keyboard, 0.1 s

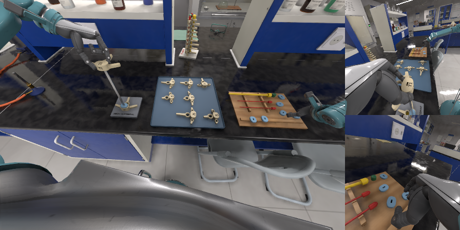R 591 459 333, -14 90 41, 94 0 34, 28, tips 16 17 107, 16 77 107, 6 43 74. L -253 231 389, 32 85 -42, -81 3 -58, 24, tips 15 -17 124, 15 -67 126, 7 -45 62. Base. Head 13 55. Camera 507, 0 82 57, 100 0 0

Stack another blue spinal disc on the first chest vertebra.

L> f3 x15
